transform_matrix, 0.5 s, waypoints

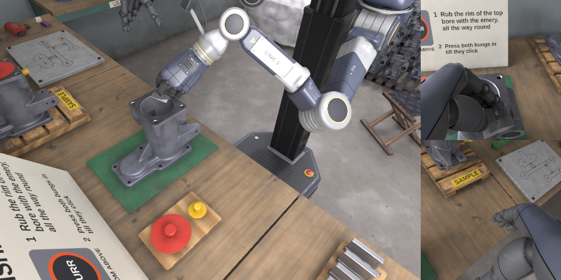R 498 -294 270, 11 33 -94, 47 -85 -25, 96, tips 15 -12 123, 21 106 124, 4 106 125, -13 107 122, -28 104 102. L 592 -79 201, 14 -58 -80, -98 -21 -1, 0, tips 17 -41 124, 25 -47 125, 6 -50 127, -10 -43 56, -22 -42 51. Camera 890 413 602, -47 -49 -73, -72 69 0
right matrix: 0.875 0.472 0.107 0.498 0.416 -0.846 0.332 -0.294 0.248 -0.245 -0.937 0.270; gripper: 0.096; thumb: 0.015 -0.012 0.123; index: 0.021 0.106 0.124; middle: 0.004 0.106 0.125; ring: -0.013 0.107 0.122; little: -0.028 0.104 0.102
left matrix: 0.165 -0.977 0.137 0.592 -0.786 -0.214 -0.580 -0.079 0.596 -0.012 -0.803 0.201; gripper: 0.000; thumb: 0.017 -0.041 0.124; index: 0.025 -0.047 0.125; middle: 0.006 -0.050 0.127; ring: -0.010 -0.043 0.056; little: -0.022 -0.042 0.051

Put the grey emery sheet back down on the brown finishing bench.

right matrix: 0.875 0.472 0.108 0.498 0.417 -0.847 0.330 -0.293 0.247 -0.244 -0.938 0.269
left matrix: 0.168 -0.975 0.143 0.605 -0.790 -0.220 -0.572 -0.022 0.590 -0.017 -0.807 0.201; thumb: 0.017 -0.063 0.116; index: 0.021 -0.039 0.121; middle: 0.005 -0.037 0.120; little: -0.022 -0.042 0.052
